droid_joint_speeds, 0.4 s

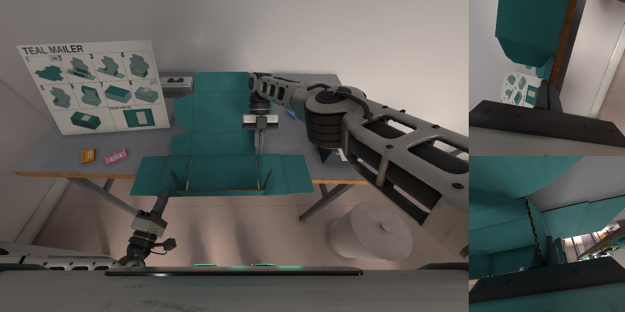R joints 72 -7 -111 15 118 -106 21, 446 -82 56, -65 -1 -76, 2 -100 0, 2. L joints 16 53 -100 97 -90 -79 48, 316 218 2, 97 -23 0, 0 0 -100, 2. Torso joints 461. Base. Head 0 56. Camera 110 1 522, 56 0 -83, 0 -100 0

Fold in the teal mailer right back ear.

[0.29, 0.61, -0.06, 1.44, -0.05, 0.70, 0.68, 1.00, 0.00, 0.00, 0.00, 0.00, 0.00, 0.00, 0.00, 1.00, -0.001, 0.000, 0.000, 0.000, 0.00, 0.00]
